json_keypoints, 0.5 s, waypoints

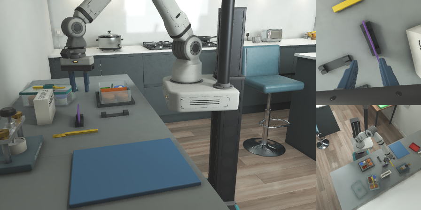R 514 274 128, 0 0 -100, 99 -11 0, 39. Base. Camera 291 1267 383, -7 -95 -32, -100 7 -2
{"arm": {"points": [514.1, 273.8, 248.0, 485.1, 276.9, 127.9, 543.4, 270.3, 128.0]}, "base": [0.0, 0.0, 0.000]}

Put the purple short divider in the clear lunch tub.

{"arm": {"points": [527.6, 295.9, 204.6, 504.4, 291.8, 84.7, 550.2, 299.8, 84.5]}, "base": [0.1, 0.0, 0.000]}
